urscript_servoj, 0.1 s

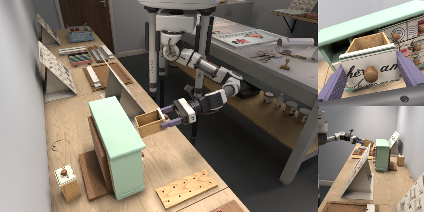R joints -85 69 83 109 48 46 60, 757 55 217, 50 -84 -20, -86 -51 -2, 74. Torso joints 683. Base. Camera 1406 208 718, -81 -20 -55, -24 97 0
servoj([-1.4899, 1.2095, 1.4451, 1.9049, 0.8456, 0.7948, 1.0429])
rq_move(83)
set_torso([0.683])
set_base([0.000, 0.000, 0.0000])

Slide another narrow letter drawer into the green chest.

servoj([-1.4715, 1.2032, 1.4600, 1.8910, 0.8564, 0.7669, 1.0304])
rq_move(106)
set_base([0.000, 0.000, -0.0001])
